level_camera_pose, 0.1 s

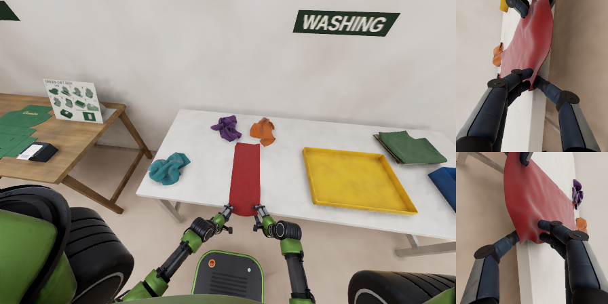R 148 846 266, -36 51 78, 8 -81 58, 21, tips 0 -20 145, 12 18 146, -12 19 147. L 17 850 276, 57 39 72, -5 90 -44, 0, tips 0 9 147, 12 -6 148, -12 -7 148. Base. Head 8 52. Camera 861, 0 79 62, 100 0 0
R537712317464551578508419558021t500500500i500500500m500500500 L504712319557539572495590456000t500500500i500500500m500500500 B500500500 E500500

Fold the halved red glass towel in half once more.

R537712315464545582507414550014t500504500i500495500m500495500 L504713319557539572495590456000t500483492i500514493m500513494
